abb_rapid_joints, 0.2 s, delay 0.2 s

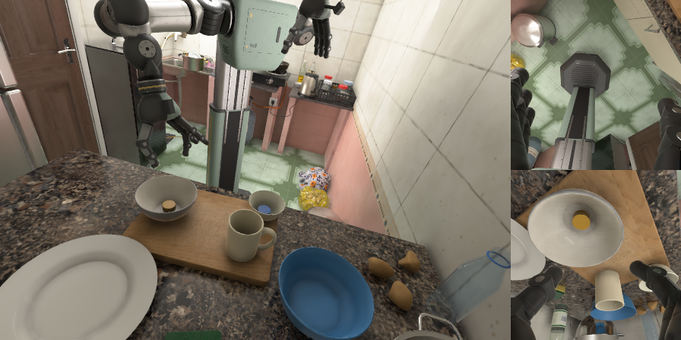R joints 63 75 -53 85 -79 -4 -14, 572 -521 178, 34 12 -93, -34 94 -1, 70, tips 0 -44 145, 23 100 131, 0 43 147, -23 100 131. L joints 149 -8 -123 83 -55 63 -87, 478 -82 428, 0 0 -100, 0 -100 0, 126, tips 0 76 145, 23 -74 147, 0 -74 147, -23 -74 147. Torso joints 855. Camera 1101 -650 509, -67 50 -55, 51 85 15
T_ROB_R: MoveAbsJ [63.3,74.6,-53.1,84.8,-79.2,-3.8,-13.7], vmax, fine, tool0;
T_ROB_R: g_MoveTo 69.5;
T_ROB_R: Set_thumb [0.0,-44.1,144.9];
T_ROB_R: Set_index [23.0,100.4,131.2];
T_ROB_R: Set_middle [0.0,43.1,147.1];
T_ROB_R: Set_ring [-23.0,100.4,131.1];
T_ROB_L: MoveAbsJ [149.0,-7.7,-122.5,82.6,-55.0,62.9,-86.9], vmax, fine, tool0;
T_ROB_L: g_MoveTo 126.1;
T_ROB_L: Set_thumb [0.0,75.8,144.9];
T_ROB_L: Set_index [23.0,-74.1,146.5];
T_ROB_L: Set_middle [0.0,-74.1,146.5];
T_ROB_L: Set_ring [-23.0,-74.1,146.5];
Set_torso [854.9];

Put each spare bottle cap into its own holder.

T_ROB_R: MoveAbsJ [68.8,78.5,-56.4,92.2,-81.8,-1.1,-8.2], vmax, fine, tool0;
T_ROB_R: g_MoveTo 85.3;
T_ROB_R: Set_thumb [0.0,-52.5,144.9];
T_ROB_R: Set_index [23.0,103.2,128.5];
T_ROB_R: Set_middle [0.0,50.8,147.0];
T_ROB_R: Set_ring [-23.0,103.2,128.5];
T_ROB_L: MoveAbsJ [148.9,-7.8,-122.6,82.5,-55.0,62.9,-86.9], vmax, fine, tool0;
